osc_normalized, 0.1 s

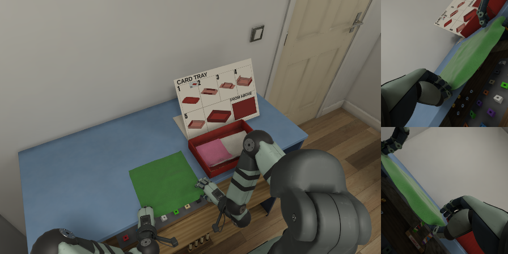R 471 -96 8, 70 16 -70, 68 16 71, 33, tips 13 16 105, 17 62 105, 3 62 105, -11 62 102. L 464 125 10, 42 -11 -90, -87 24 -43, 0, tips 13 -37 103, 18 -47 105, 3 -45 103, -11 -43 103. Base. Camera 15 195 911, 62 -33 -71, -47 -88 0

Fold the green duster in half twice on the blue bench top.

[0.001, 0.002, 0.005, 0.000, 0.000, 0.000, 0.34, 0.000, 0.044, -0.012, 0.000, -0.027, -0.006, 0.000, -0.015, -0.006, 0.000, -0.020, 0.000, 0.000, 0.000, 0.000, 0.000, 0.000, 0.000, 1.00, 0.000, 0.000, 0.000, 0.000, 0.000, 0.000, 0.000, 0.000, 0.000, 0.000, 0.000, 0.000, 0.000, 0.000, 0.000]
